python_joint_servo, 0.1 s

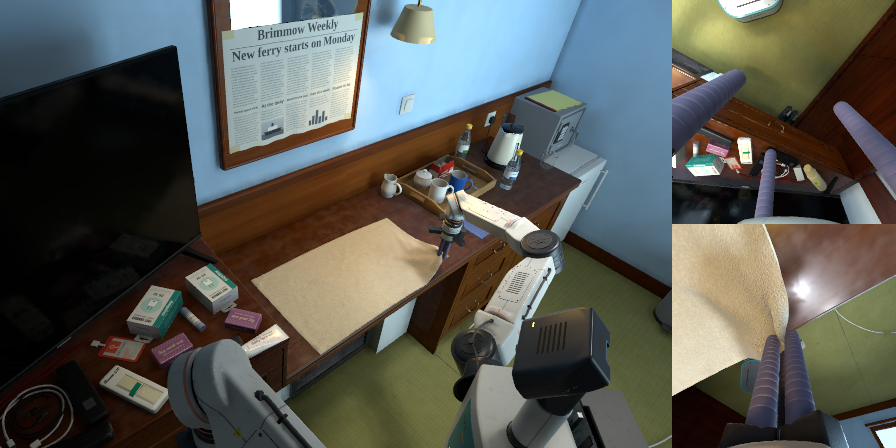R joints 61 133 89 77 89 87 -56, 26 -880 79, 0 0 -100, -50 -87 0, 9. L joints 152 21 51 71 10 -129 82, 574 146 482, 0 0 -100, 0 100 0, 116. Torso joints 650. Camera 453 425 1205, 0 -78 -62, -99 -7 9
right.servo_j([1.073, 2.330, 1.546, 1.339, 1.557, 1.522, -0.981])
right.gripper.move(0.009)
left.servo_j([2.645, 0.374, 0.894, 1.242, 0.179, -2.247, 1.429])
left.gripper.move(0.116)
torso.move(0.650)

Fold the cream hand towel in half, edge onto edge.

right.servo_j([1.022, 2.375, 1.631, 1.436, 1.551, 1.568, -0.848])
right.gripper.move(0.005)
left.servo_j([2.645, 0.375, 0.895, 1.243, 0.178, -2.245, 1.428])
